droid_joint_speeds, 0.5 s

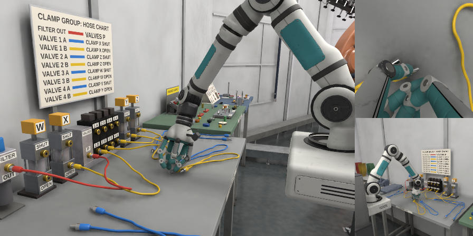R joints 11 28 118 40 40 -43, 538 15 25, 10 40 -91, 100 -3 9, 23, tips 0 -16 147, -20 7 93, 16 21 146, -9 13 146, 12 4 124. Torso joints 670. Base. Camera 159 806 393, 40 -89 -22, -91 -41 1

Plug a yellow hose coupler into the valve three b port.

[0.00, 0.02, 0.00, 0.02, -0.02, -0.02, 0.85, 0.000, 0.000, 0.000, 0.000, 0.000, 0.000, 0.000, 0.000, 0.000, 0.000, 0.000, 0.000, 0.000, 0.000, 0.000, 0.000, 0.000, 0.000, 0.000]
